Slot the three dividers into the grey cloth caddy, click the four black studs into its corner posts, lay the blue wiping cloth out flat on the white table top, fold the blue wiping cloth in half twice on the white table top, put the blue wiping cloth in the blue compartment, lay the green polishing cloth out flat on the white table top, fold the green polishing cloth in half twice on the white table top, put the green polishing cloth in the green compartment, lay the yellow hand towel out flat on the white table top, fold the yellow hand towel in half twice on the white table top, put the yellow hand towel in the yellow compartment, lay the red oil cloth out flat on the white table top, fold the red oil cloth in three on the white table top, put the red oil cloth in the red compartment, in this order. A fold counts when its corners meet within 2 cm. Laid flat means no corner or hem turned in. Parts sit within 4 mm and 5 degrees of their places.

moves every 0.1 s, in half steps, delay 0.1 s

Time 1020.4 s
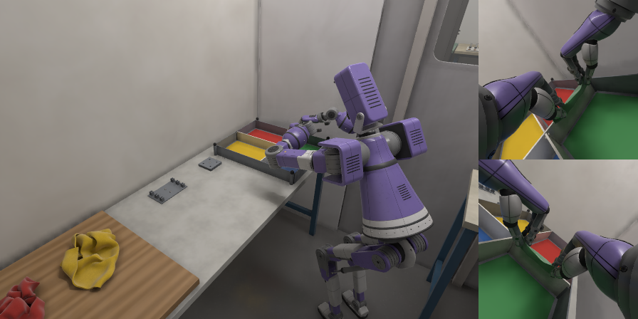C532 R592712673462592514414460532001t516534626i521550625m503550627r487547622e692700625 L578712654486591538531541414001t516466626i522450626m504450626r487452622e540690560

Lt500486496i499507497
Rt501520494i499492497m501494497
Rt500516495i500494498m501495497
Rt500515496
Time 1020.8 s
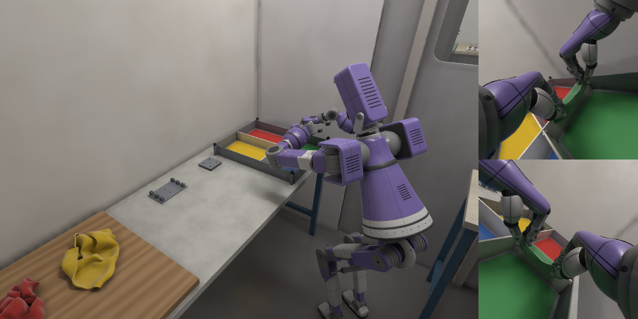C532 R593713672463592513414461532001t515534626i521550625m503550627r487547622e693700624 L579713654487592537531539413001t516467626i521451625m504450626r487452622e541691560

Ri500494498
hold
Rm501495498
hold
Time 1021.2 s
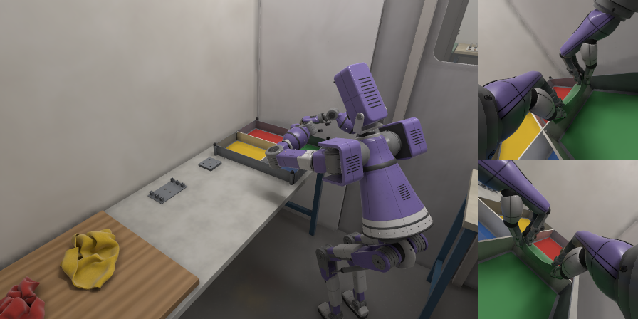C532 R593713672463592513414461532001t516534626i522551626m503550627r487547622e693700624 L579713654487592537531539413001t516467626i521451625m504450626r487452622e541691560

hold
hold
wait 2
R505506497499500496500 L505504495496500499500
R513514493498500492500 L512510491491500498500
